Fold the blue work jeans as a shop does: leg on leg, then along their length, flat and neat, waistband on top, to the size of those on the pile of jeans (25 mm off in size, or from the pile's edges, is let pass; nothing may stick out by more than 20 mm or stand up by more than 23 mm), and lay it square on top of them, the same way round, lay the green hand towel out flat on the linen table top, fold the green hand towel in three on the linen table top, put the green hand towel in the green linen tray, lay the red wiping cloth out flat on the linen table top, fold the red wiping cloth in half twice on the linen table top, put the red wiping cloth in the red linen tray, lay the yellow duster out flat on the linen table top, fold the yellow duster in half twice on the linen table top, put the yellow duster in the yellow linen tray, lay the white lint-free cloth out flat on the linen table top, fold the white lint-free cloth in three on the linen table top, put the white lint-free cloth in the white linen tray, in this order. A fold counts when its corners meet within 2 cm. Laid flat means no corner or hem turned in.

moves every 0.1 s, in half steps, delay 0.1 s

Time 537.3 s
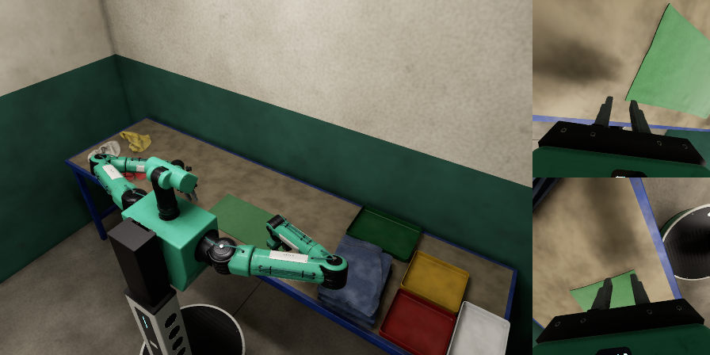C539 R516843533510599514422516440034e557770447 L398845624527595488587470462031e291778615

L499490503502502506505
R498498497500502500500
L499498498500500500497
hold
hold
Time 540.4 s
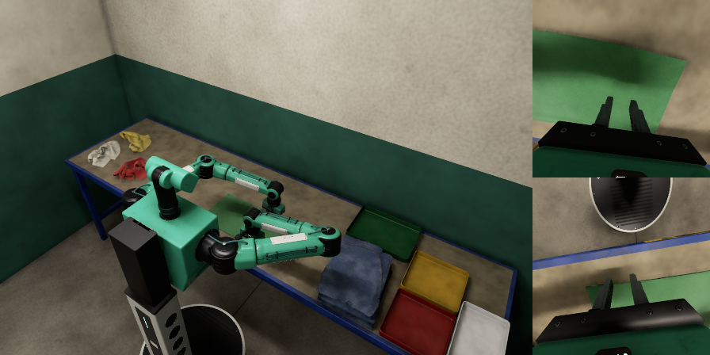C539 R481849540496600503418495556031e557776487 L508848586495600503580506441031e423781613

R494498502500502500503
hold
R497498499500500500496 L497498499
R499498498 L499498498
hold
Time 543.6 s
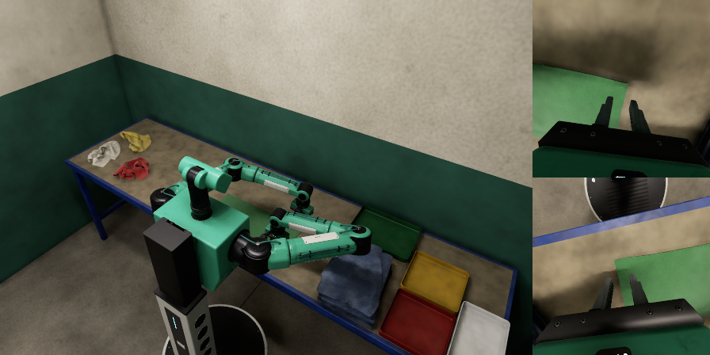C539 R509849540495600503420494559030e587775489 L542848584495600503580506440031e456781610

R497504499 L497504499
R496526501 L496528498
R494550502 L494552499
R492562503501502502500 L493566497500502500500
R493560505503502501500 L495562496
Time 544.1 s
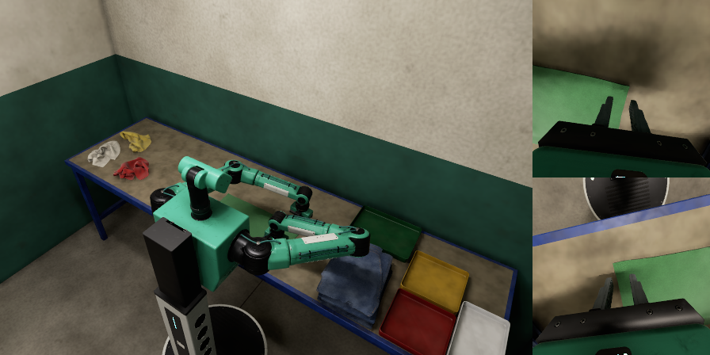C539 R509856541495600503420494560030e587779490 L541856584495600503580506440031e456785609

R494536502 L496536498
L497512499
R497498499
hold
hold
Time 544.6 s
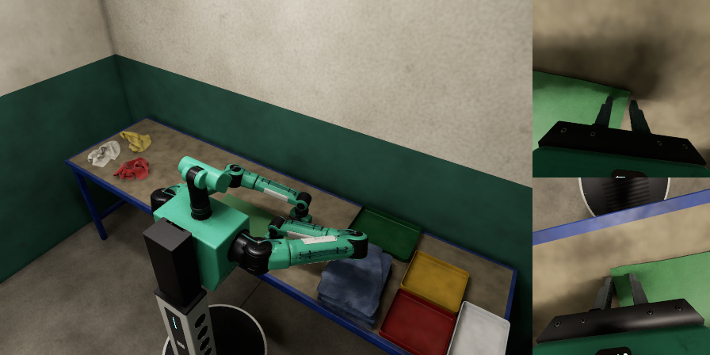C539 R508863541495600504420493560030e586785491 L541863584495600503580506440031e456790608

hold
R497506499 L497504499
R497512499 L497510499
R497512499 L497512499
R498510501e498500504 L497510499
R497508499 L497508499
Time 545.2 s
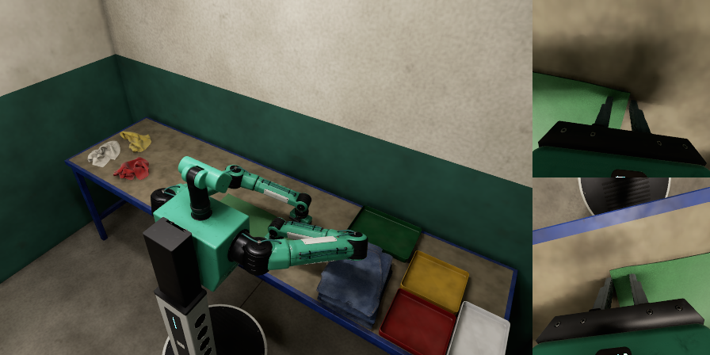C539 R508865541495600504420493560030e586786491 L541866584495600504580506440031e456791608

R497506499 L497506499
R499506498 L497504499
R499504498 L497502499
L497502499
hold
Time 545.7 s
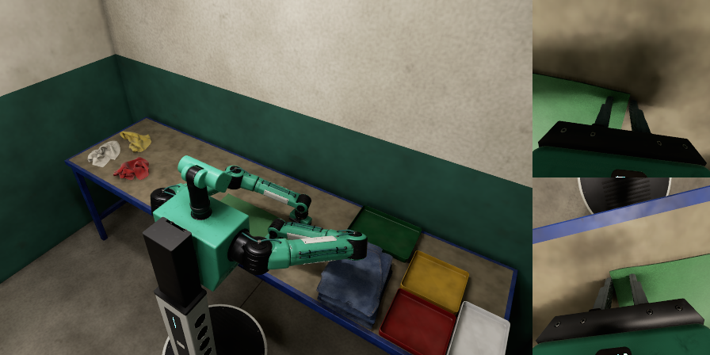C539 R508867541495600504420493560030e586786491 L541867584495600504580506440031e456792608

hold
hold
L497502499
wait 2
R497502499500500500496 L497504499500500500495
L496502501
R496502501500500500495 L496502501500500500495
R494502502 L494504502
R494502502500500500496 L494502502500500500495
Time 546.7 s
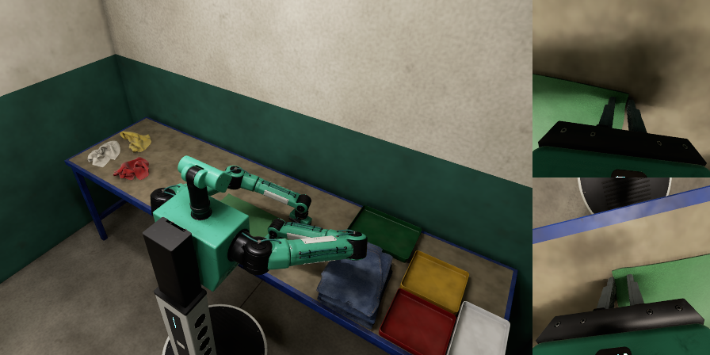C539 R508867542495600504420494560021e586786491 L541867584495600504580507440022e456792607

R494502502 L495502503
R494502502501500502495 L495504503500500500494
R494502502 L492502503
R494502502501500502496 L492502503500500500494
L493504505
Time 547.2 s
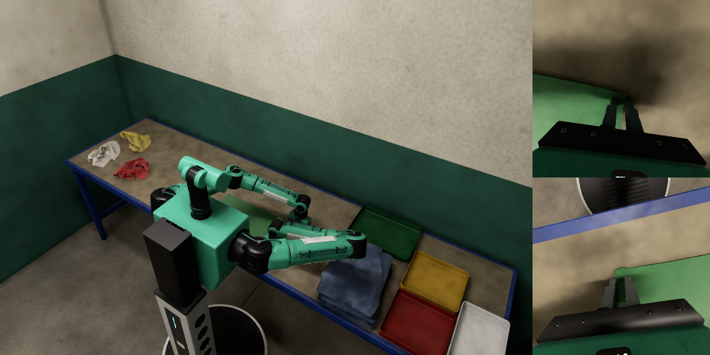C539 R507867542494600505420493560010e585787492 L540867584495600504579507440012e456792608

R494502502500500500497 L493504505501500502495
R495502503
R495502503500500500495 L494504502
R495502503 L492502503
hold
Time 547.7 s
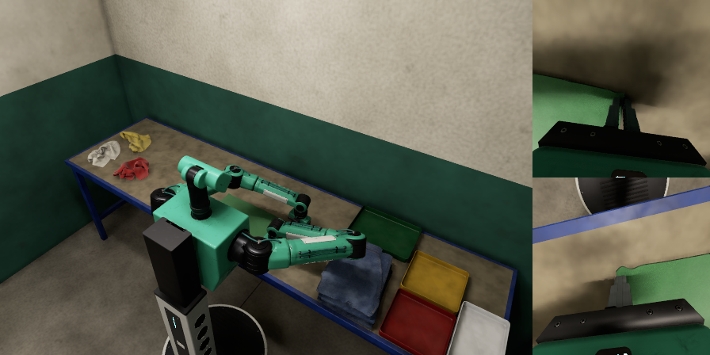C539 R507867543494600505420492560000e585787493 L539867585494600505579508440008e456791608

R496502501 L496504501
hold
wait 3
R497498499497502499514 L497500499498500497505
R499494498494502495518 L499496498495500493510
R499492498493500493500 L499492498494500492500
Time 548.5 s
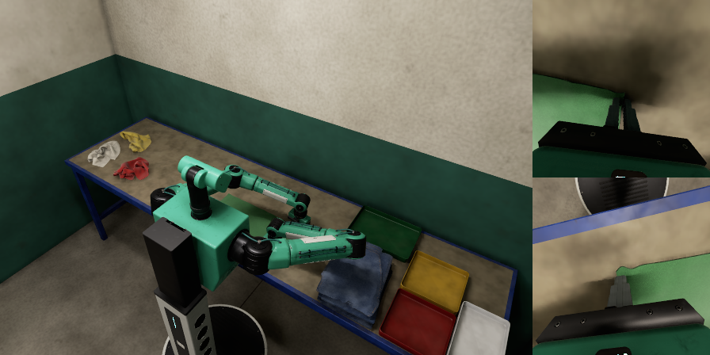C539 R506866543494600504421493560003e585787494 L539867585494600504579507440013e455791609

R499490498493500493509 L499490498493500490509
R497488499 L496488501
R496486501499500498510 L494486502499500498510
R493486500 L492484503
R491486501500500500509 L492484503500500500509
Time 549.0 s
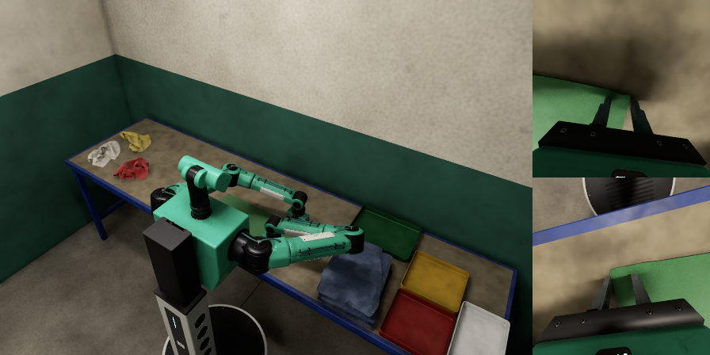C539 R506864543499600500421499561037e584785498 L539864585500600500580500440037e452791612

R491486504 L491484504
R492486503 L491486504
hold
hold
R497498499
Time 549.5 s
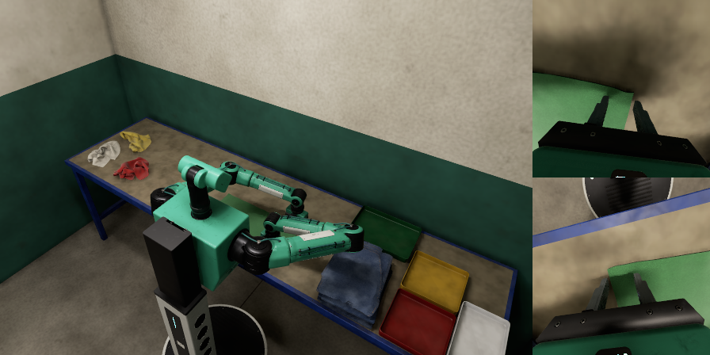C539 R505861543499600500421499561046e584784499 L538861586500600500580500440046e450790614

L497498499
R496500501 L496500501
R494512502 L491508504
R492524506 L487518506
R495522506 L489518505
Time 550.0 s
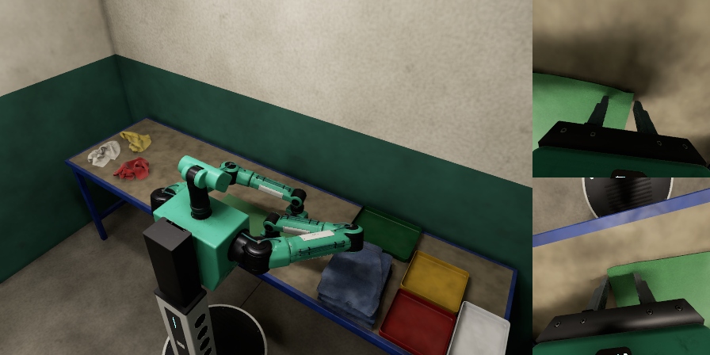C539 R505862544499600500421499561046e583785500 L537862586500600500580500440046e450790614

R497514502 L494514502
R497508499 L497508499
R499506498 L499506498
R499504498 L497504499
R497502499 L497502499
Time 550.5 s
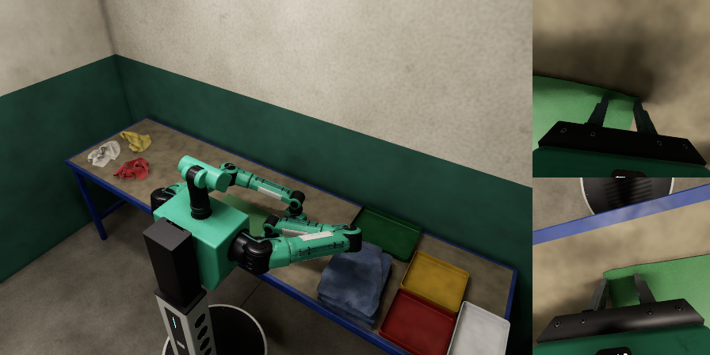C539 R504866544499600500421499561046e583788501 L536866587500600500580500440046e449792614

R497502499
L497500499
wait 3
L497500499
R497502499 L497502499
L497504499
R497504499
hold
R497502499500500500495 L497504499500500500495
L496504501
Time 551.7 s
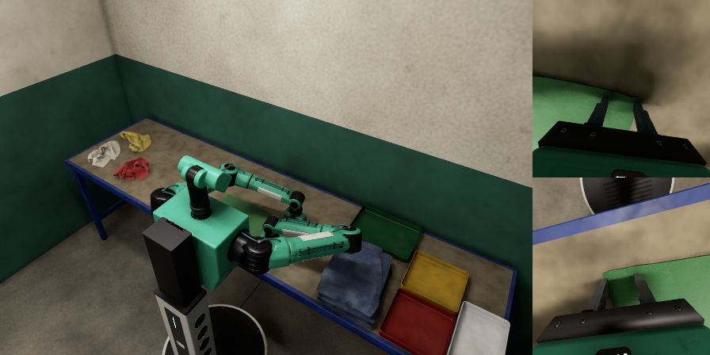C539 R504867544499600500421499561046e583788501 L536867587500600500580500440046e449793614

R496504501500500500490 L494504502500500500490
R494504502 L494504502
R494502502500500500496 L495504503499500498495
R493504505 L493504505
R493504505499500498494 L492504503500500500495
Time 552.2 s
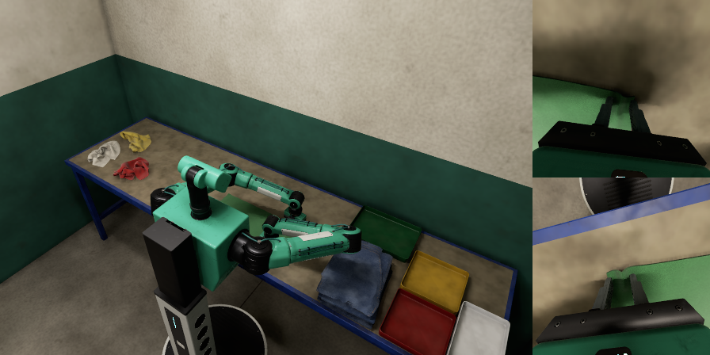C539 R504867545499600500421499561031e582788501 L535867587500600500580500439031e448793615

R494502502 L492504503
R496502501500500500495 L494504502500500500495
R494504502 L494504502
R494504502500500500495 L494504502500500500494
R495502503 L493504505
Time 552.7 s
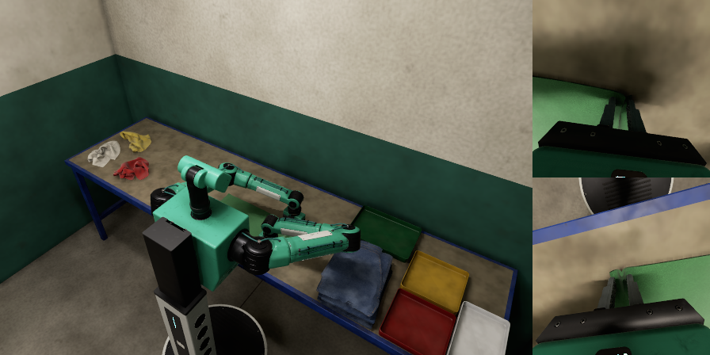C539 R503867545499600500420499561020e582789503 L535867588500600500580500439020e447793615

R495502503500500500495 L493504505500500500495
R495504503 L492504503
R494504502500500500497 L492504503500500500497
R494502502 L493504505
L493504505
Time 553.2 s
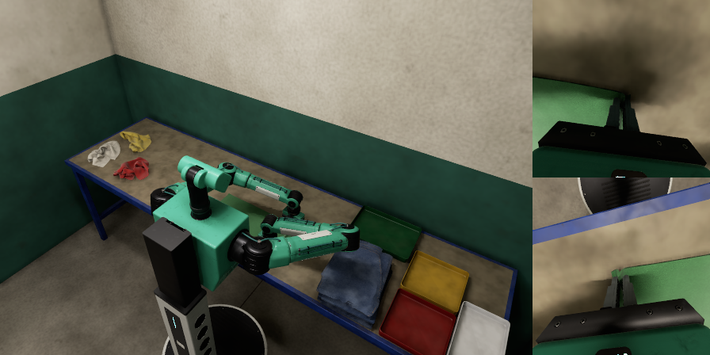C539 R502867546499600500420499561007e581789504 L534867589500600500580500439006e446793616

R494504502
L492504503
R495502503
hold
hold
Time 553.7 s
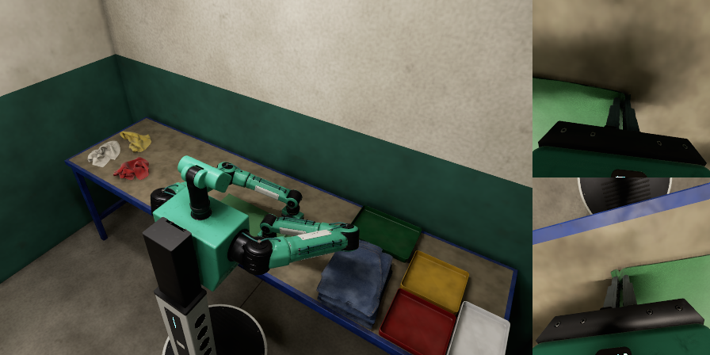C539 R501867547499600500420499561007e581789505 L533867589501600500579499439006e445793617

R497504499
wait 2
R492494503 L493494505500498500500
R489482505499498498500 L488484508501496502500
R484470509499496498495 L485470510
R481462511499496498500 L481462511500496500500
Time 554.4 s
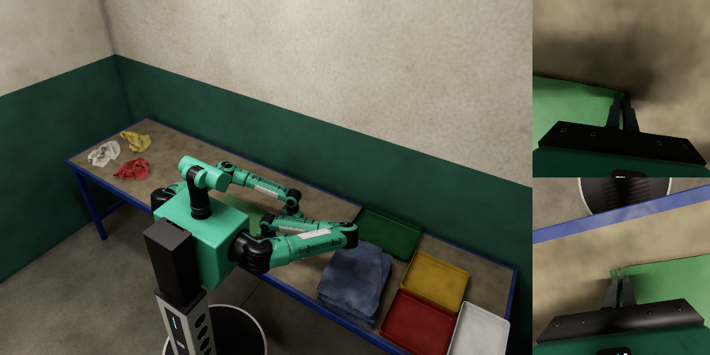C539 R500864548500600500420500560006e580788507 L532865591500600500581500441006e444792618

R476462511498496497500 L477462513499496498500
R474466515498498497500 L475466517498498497500
R472472519497498495500 L473470521497498495500
R470476520495498493500 L470474520495500493500
R470478520494500492500 L469478522494500495500
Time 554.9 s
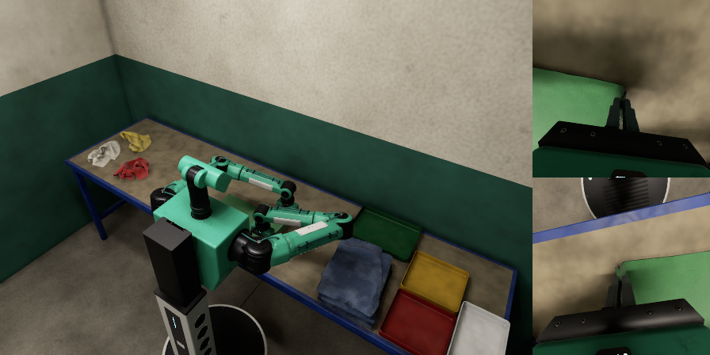C539 R494856552503600497418504558004e576784516 L526856595503600499582497443006e437788623

R469478522494500492500 L469480522493500493500
R469482522494500492500 L469482522494500492500
R469486522494500492500e461486553 L465486524494500492500
R468488520494500492500 L465488524494500492500e450500522
R467490523493500490500 L465490524494500492500e448498519
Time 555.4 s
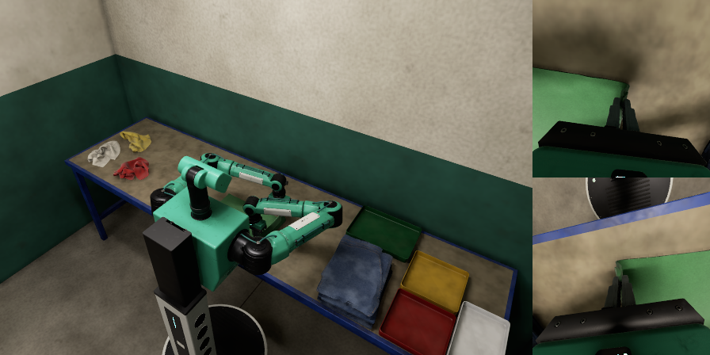C539 R486851558510599492419513557004e567781531 L517852601510599493581488443006e424788630

R465494524493500490500 L467490523494500492500e448502516
R466498521493500490500 L466496521493500490500e447508515
R468496520494500492500 L465498524493500490500
R467494523494500492500 L467496525493500490500
R467500523493500490500 L467500523493500490500
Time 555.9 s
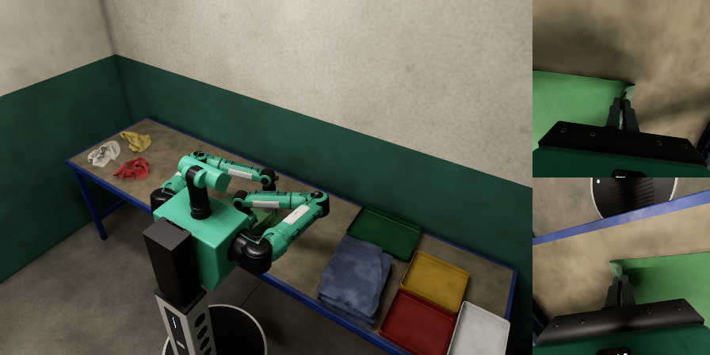C539 R477850564518597486421523556004e554779544 L508850608519597487580477444006e409788635

R467504523492500488500 L467502523493500490500
R469508522492500488500 L467506523493500490500
R469510519492500488500 L469508522493500490500
R469512519495498489500 L469512522492500488500
R470514520495498489500 L470514520490500490500
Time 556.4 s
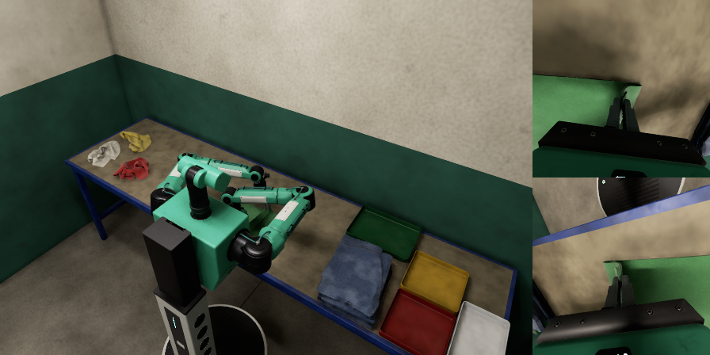C539 R468852571528594479424535554004e540780554 L499852615528594481577466446006e393792637

R470516520493500490500 L470516520493500490500
R471518518493500490500 L473518521493500490500
R473520516493500490500 L472520519493500490500
R475522517493500490500 L474520518493500490500
R477524516493500490500 L475524517493500490500
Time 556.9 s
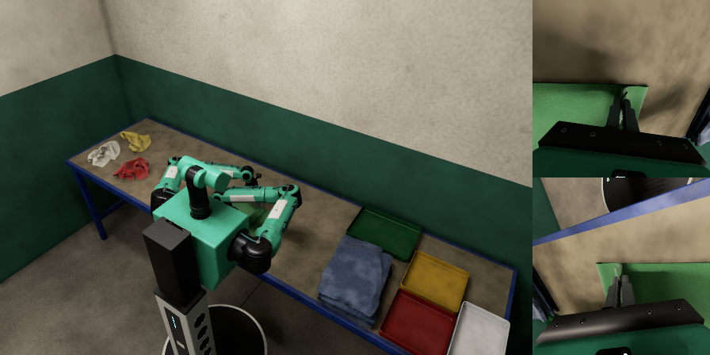C539 R460857577537589473427546551004e525783561 L491857621537589474573455449006e380797636

R477526513493500490500 L478526518493500490500e468514493
R481522511495500493500 L482522512494500492500
R487516506497500495500 L488514508497498495500
R494508502 L496506501
L499500498
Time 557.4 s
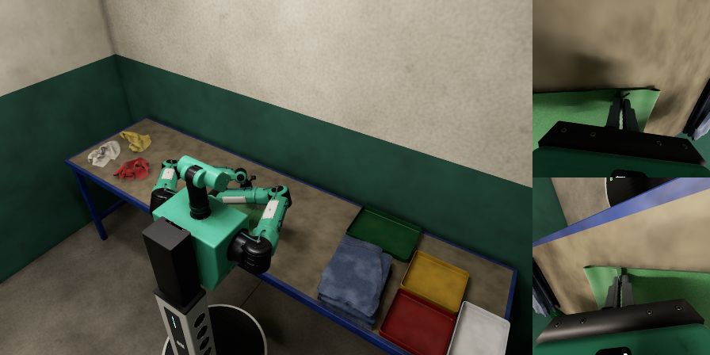C539 R455863580543585469431553549004e514788564 L486863625543585470570447452006e372801634

hold
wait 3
R502498496 L502498496
R504498495 L504498495
hold
hold
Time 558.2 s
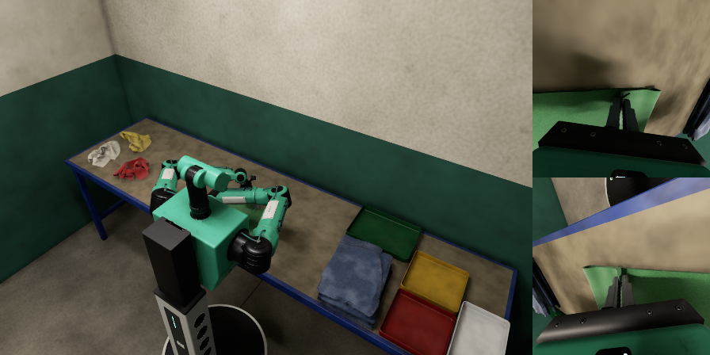C539 R455863580543585469431553549004e514788564 L487863625543585470570447452006e372801634

hold
R504496495501500502515 L504496495501500502505
R507494493502500503519 L507494493502500503517
R510494490502500503500 L510492490504502502500
R509494492504500502530 L509492489504502502511
R509494492504500502500 L508494490502500503500
